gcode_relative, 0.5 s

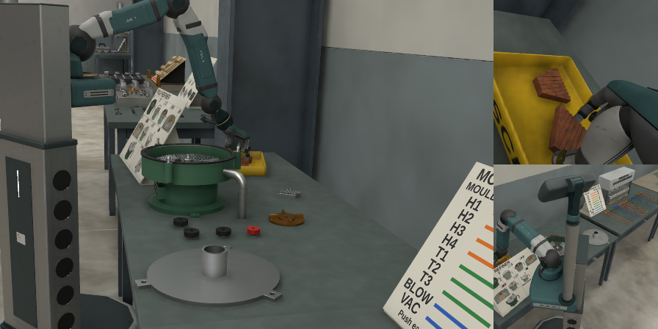R 553 -274 32, -1 -7 -100, 90 -43 2, 29, tips 16 18 124, 15 78 125, 6 45 62. Base. Camera -1050 -1525 482, 78 59 -23, 61 -79 4

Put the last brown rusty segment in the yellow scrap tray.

G91 G1 X-1.5 Y0.4 Z-7.4 A0.0 B0.0 C0.0 S36.1
M100 (thumb) -0.4 -38.6 10.3
M100 (index) -3.5 39.3 9.1
